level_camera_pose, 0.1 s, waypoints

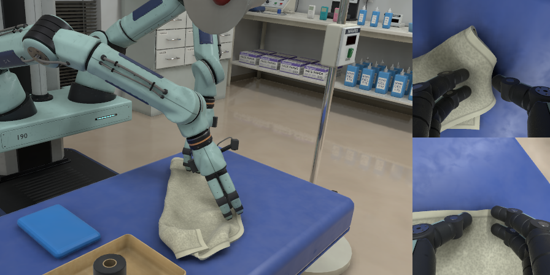R 97 542 936, 46 89 -8, 13 -15 -98, 29, tips 0 -26 176, 15 24 178, -15 27 178. L 9 543 1182, -5 99 -14, 34 15 93, 33, tips 0 28 176, 15 -28 178, -15 -27 179. Camera 569, 2 36 93, 100 -7 0
R524635484546589492513485402029t500500500i500500500m500500500 L502636546495599486534515593033t500500500i500500500m500500500

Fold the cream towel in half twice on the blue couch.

R524637485546588489513481403018t500504501i500494500m500493500 L502637546495599484533517593017t500492500i500509500m500509499
